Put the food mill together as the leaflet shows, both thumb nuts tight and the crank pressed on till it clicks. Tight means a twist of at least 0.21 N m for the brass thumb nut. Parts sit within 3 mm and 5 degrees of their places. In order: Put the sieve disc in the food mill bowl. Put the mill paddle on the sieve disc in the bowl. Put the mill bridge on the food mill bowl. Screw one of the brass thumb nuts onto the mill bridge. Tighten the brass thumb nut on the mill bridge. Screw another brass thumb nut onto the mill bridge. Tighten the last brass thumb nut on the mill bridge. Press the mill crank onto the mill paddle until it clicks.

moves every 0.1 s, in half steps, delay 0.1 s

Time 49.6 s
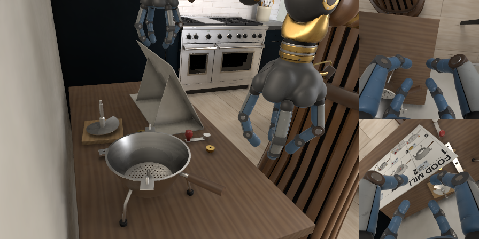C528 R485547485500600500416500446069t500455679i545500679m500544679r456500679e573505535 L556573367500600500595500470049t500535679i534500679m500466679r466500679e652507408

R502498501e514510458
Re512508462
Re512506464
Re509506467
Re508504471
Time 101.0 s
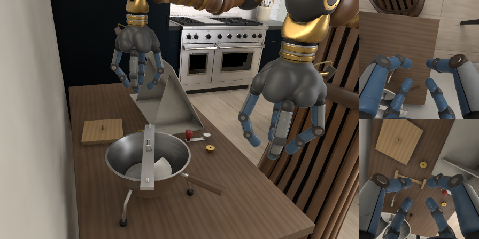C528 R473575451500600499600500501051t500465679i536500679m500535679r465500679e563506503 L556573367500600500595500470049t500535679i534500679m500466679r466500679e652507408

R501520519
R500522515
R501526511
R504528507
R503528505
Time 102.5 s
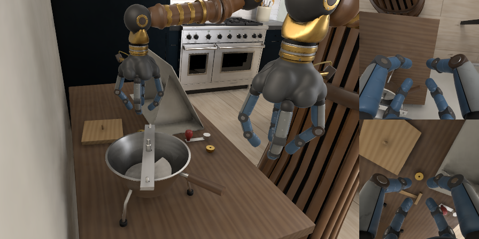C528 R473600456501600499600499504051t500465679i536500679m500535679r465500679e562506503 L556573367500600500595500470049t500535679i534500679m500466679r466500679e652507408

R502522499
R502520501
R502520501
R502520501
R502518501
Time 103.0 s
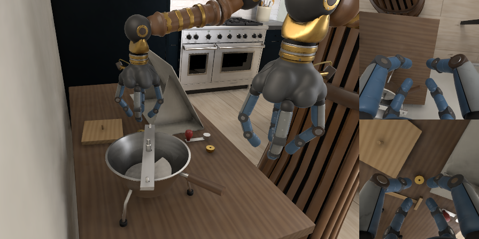C528 R473606456500600499600500504051t500465679i536500679m500535679r465500679e560506502 L556573367500600500595500470049t500535679i534500679m500466679r466500679e652507408

R502516501
R504514501
R504508501
hold
hold
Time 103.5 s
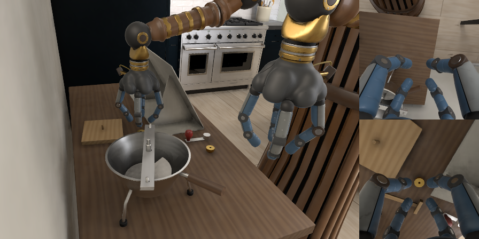C528 R473610456500600499600500504051t500465679i536500679m500535679r465500679e560505502 L556573367500600500595500470049t500535679i534500679m500466679r466500679e652507408

hold
hold
R502500501
hold
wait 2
R502506501i499500500m500499500r501500500
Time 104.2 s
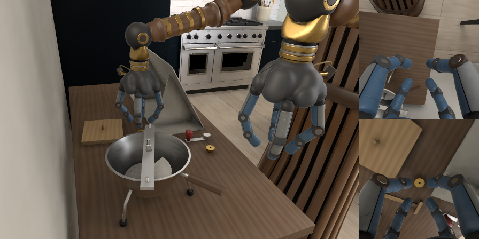C528 R473610456500600499600500504051t500465679i536500679m500535679r465500679e560505502 L556573367500600500595500470049t500535679i534500679m500466679r466500679e652507408

R504516501t500505498i493500497m500492497r508500497
R502522501t500502500i498500500m500497500r503500500
R500526500t500503499i496500498m500496498r505500498
R501528502t500507497i489500496m500489495r511500495
R501530502t500499500i501500500m500500501r500500501
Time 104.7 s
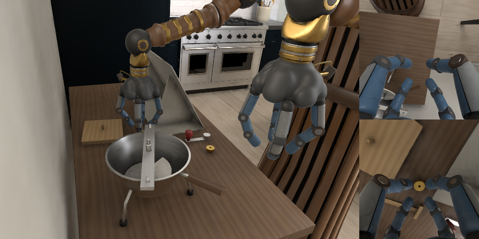C528 R473616456500600499600500504038t500470677i529500676m500528676r473500676e557505501 L556573367500600500595500470049t500535679i534500679m500466679r466500679e652507408

R501528502t500503499i496500499m500495499r504500499
R502524501t500497502i505500503m500507503r493500503
R502520501t500500501i500500501m500499500r501500500
R504516501t500504499i494500498m500494498r506500498
R504510501t500499501i502500501m500503501r497500501
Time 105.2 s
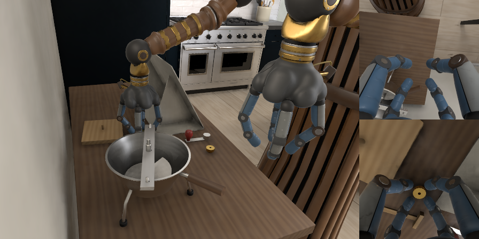C528 R473623456500600499600500504036t500470678i528500677m500526677r474500677e554504500 L556573367500600500595500470049t500535679i534500679m500466679r466500679e652507408

Ri504500502
hold
Rt500500501i500500501m500500501r501500501
Rt500507501i493500501m500492501r508500501
Rt500503499i495500498m500496498r504500498
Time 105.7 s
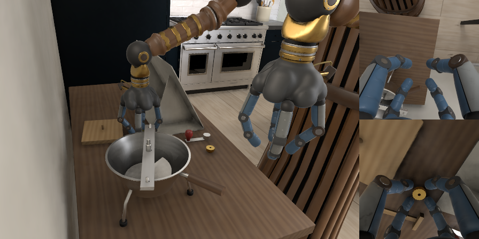C528 R473623456500600499600500504037t500471679i529500679m500529679r472500679e554504500 L556573367500600500595500470049t500535679i534500679m500466679r466500679e652507408

Rt500512494i482500491m500483491r517500491
Rt500520490i472500484m500473484r527500484
Rt500520490i473500485m500473485r527500485
Rt500517491
Ri475500485r525500485
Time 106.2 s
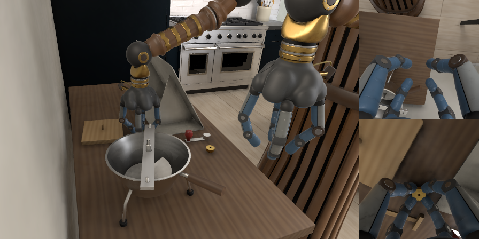C528 R473624456500600499600500504020t500479676i520500676m500520675r480500676e553504500 L556573367500600500595500470049t500535679i534500679m500466679r466500679e652507408

hold
R502498501t500516491m500477486
hold
Ri476501485r524500485
hold
R502496501t500515491i476501486m499478487r523500486
R502492501
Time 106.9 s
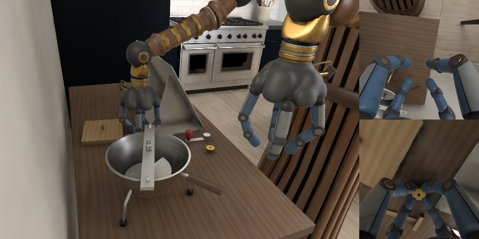C528 R473624456500600499600500504020t500479676i520500676m500520675r480500676e554504500 L556573367500600500595500470049t500535679i534500679m500466679r466500679e652507408

R504486501
R504480501
R502476501
R500474500
R502476501t500514492i477500486m500479487
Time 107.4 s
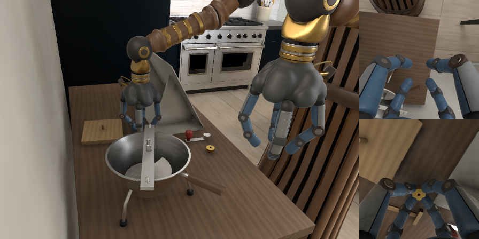C528 R474619456500600499600500504020t500479676i520500676m500520676r480500676e557505501 L556573367500600500595500470049t500535679i534500679m500466679r466500679e652507408

R502478501r522500487
R502482501
R502490501i477501486
R502496501
hold
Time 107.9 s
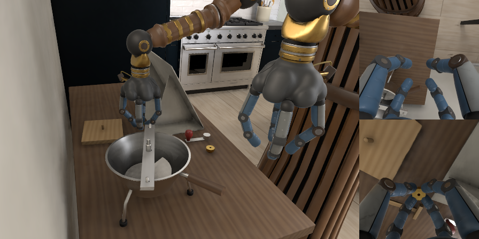C528 R474615456500600499600500504021t500479677i520500676m500520676r480500676e558505502 L556573367500600500595500470049t500535679i534500679m500466679r466500679e652507408

hold
R501482496500498500500
R502464494500496500500
R504452493499494502500
R504448493500494500500
R504444493500494500500
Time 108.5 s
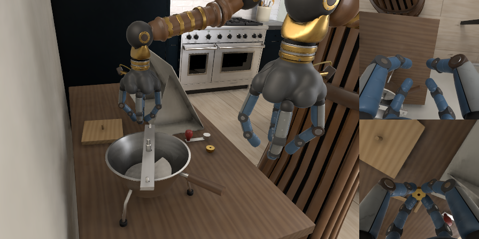C528 R474606454500600499600500508021t500479677i520500676m500520676r480500676e562506502 L556573367500600500595500470049t500535679i534500679m500466679r466500679e652507408

R502438492500492500500
R506438487501492498500
R508442479501492498500
R511448466501492498500
R513454454500490500500
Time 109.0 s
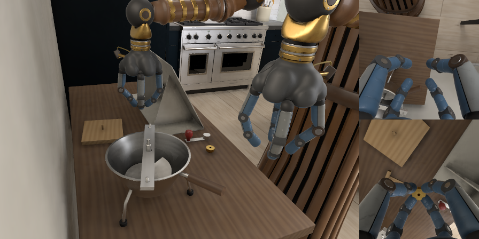C528 R475590449500600499599500515021t500479677i520500676m500520676r480500676e564506502 L556573367500600500595500470049t500535679i534500679m500466679r466500679e652507408

R513458444500490500500
R516460440501492498500
R517460438501492498500
R518464441500492500500
R520470441500492500500
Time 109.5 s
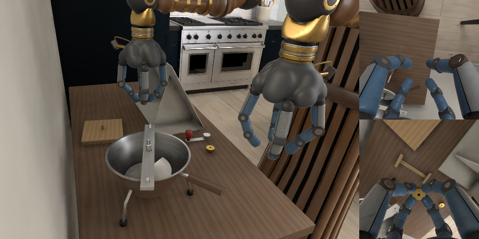C528 R479580433500600500597500523021t500479677i520500676m500520676r480500676e560505499 L556573367500600500595500470049t500535679i534500679m500466679r466500679e652507408

R521476439500492500500
R521484439500492500500
R520492443498492499500
R517494446498492499500
R516496450498494499500
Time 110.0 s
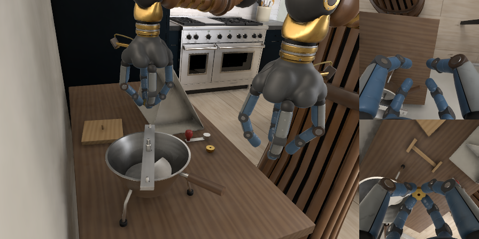C528 R485576415500600500595500531021t500479677i520500676m500520676r480500676e555503493 L556573367500600500595500470049t500535679i534500679m500466679r466500679e652507408

R512498458500496500500
R509500467500496500500
R507500481
hold
hold
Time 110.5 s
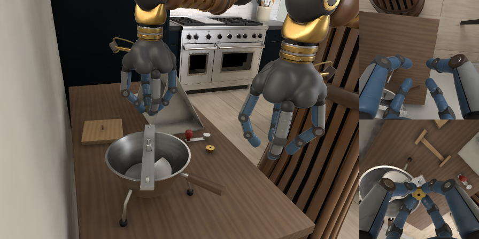C528 R487576409500600500594500533021t500479677i520500676m500520676r480500676e552502489 L556573367500600500595500470049t500535679i534500679m500466679r466500679e652507408

hold
hold
hold
R501504502
R501510504
R502514507498500499500
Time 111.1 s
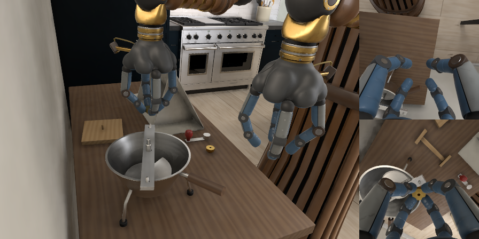C528 R487577409500600500594500533021t500479677i520500676m500520676r480500676e552502490 L556573367500600500595500470049t500535679i534500679m500466679r466500679e652507408

R502514507
R501516504
R500516500
R502516499
R504514501
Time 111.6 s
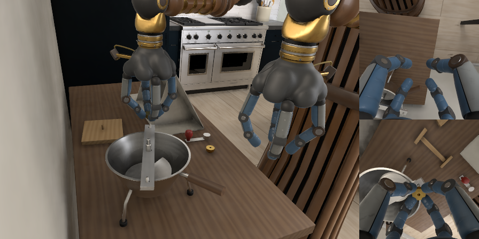C528 R487582410500600499594500533021t500479677i520500676m500520676r480500676e552502490 L556573367500600500595500470049t500535679i534500679m500466679r466500679e652507408

R503512503
R501510502
R501506502
hold
hold
